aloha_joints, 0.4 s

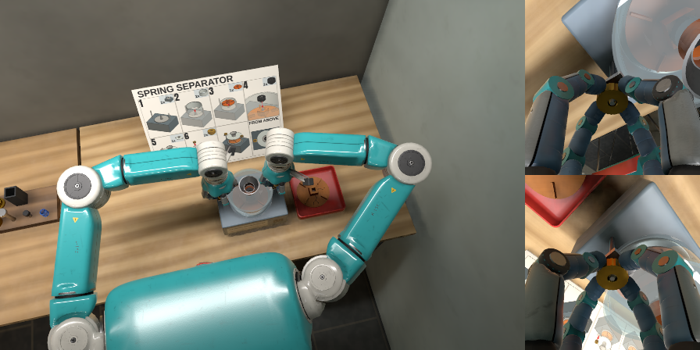R joints 95 75 -73 128 -72 88 161, 361 -240 160, 0 0 -100, -3 100 0, 20, tips 0 -17 121, 17 0 122, 0 17 122, -17 0 122. L joints 110 16 -74 87 -75 89 14, 361 -80 161, 0 0 -100, 17 -98 0, 20, tips 0 16 123, 17 0 122, 0 -17 122, -17 0 122. Torso joints 355. Base. Camera -77 -110 1246, 39 -8 -92, -21 -98 -1
[1.913, 0.285, -1.292, 1.524, -1.308, 1.547, 0.239, 0.16, 0.000, 0.016, 0.123, 0.017, 0.000, 0.122, 0.000, -0.017, 0.122, -0.017, 0.000, 0.122, 1.659, 1.312, -1.268, 2.227, -1.264, 1.528, 2.811, 0.16, 0.000, -0.017, 0.121, 0.017, 0.000, 0.122, 0.000, 0.017, 0.122, -0.017, 0.000, 0.122, 0.355, 0.000, 0.000, 0.000]

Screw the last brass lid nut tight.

[1.913, 0.286, -1.290, 1.528, -1.307, 1.548, 0.229, 0.04, 0.001, -0.003, 0.112, -0.011, -0.006, 0.104, 0.002, 0.014, 0.101, 0.011, -0.006, 0.103, 1.666, 1.314, -1.270, 2.229, -1.258, 1.528, 2.888, 0.04, 0.000, 0.003, 0.109, -0.008, -0.006, 0.106, -0.002, -0.008, 0.106, 0.011, -0.005, 0.103, 0.355, 0.000, 0.000, 0.000]
